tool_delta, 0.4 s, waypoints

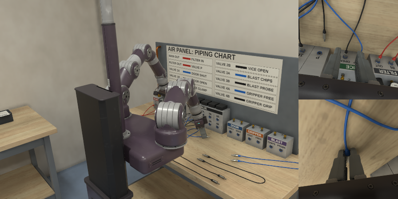R 281 786 1507, 29 96 -3, 16 -2 99, 12. L 89 666 1756, 20 97 15, -61 0 79, 32. Base. Camera 802, -2 34 94, 100 6 0

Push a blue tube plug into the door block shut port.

R483495473498500494488 L500500501500500500500 B500500500
